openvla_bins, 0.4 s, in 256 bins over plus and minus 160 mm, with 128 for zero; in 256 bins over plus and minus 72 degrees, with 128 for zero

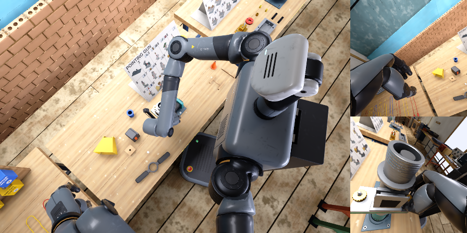R -26 15 1162, -7 13 99, 91 -40 12, 18, tips 16 28 123, 25 62 124, 6 63 124, -13 40 62. L -265 229 603, 0 29 96, 80 57 -17, 32, tips 17 -23 124, 26 -71 125, 6 -71 124, -13 -40 66. Base. Camera 1302, 0 -29 -96

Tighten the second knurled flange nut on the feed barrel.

128 128 128 128 106 52 57 129 127 128 128 130 128 128 130 128 128 128 132 128 128 128 128 128 128 84 128 128 128 128 128 128 128 128 128 128 128 128 128 128 128
